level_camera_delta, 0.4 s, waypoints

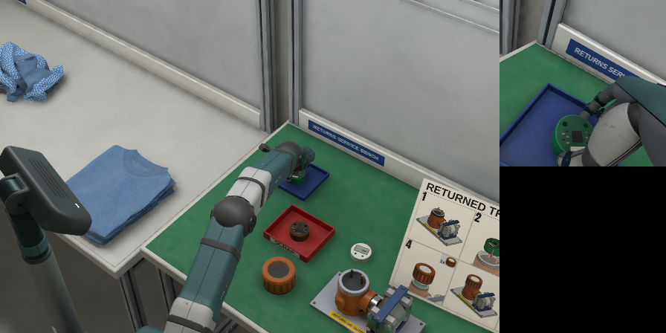R 64 1539 1514, -20 96 18, 68 0 73, 33, tips 15 13 124, 15 78 126, 6 45 63. Base. Camera 1570, -3 71 71, 100 5 0

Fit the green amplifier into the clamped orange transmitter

R499501501489475485485t501511499i501489499m500500500 B500500500
